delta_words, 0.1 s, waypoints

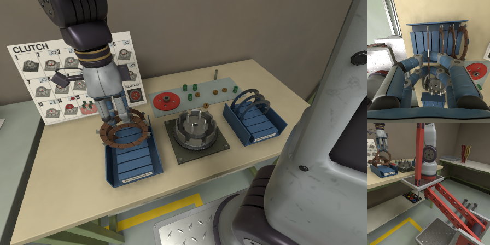R -167 307 282, 1 100 -8, -30 8 95, 0, tips 19 -6 145, 18 6 145, -18 6 145, -18 -6 145. Base. Head -19 49. Camera 1373, 0 76 65, 100 0 0

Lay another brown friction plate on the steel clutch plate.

R right 34 up 20 away 24 tipnear 14 cw 4 tipright 2t500531477i500457463m500456463r500543462 B500500500 E498500
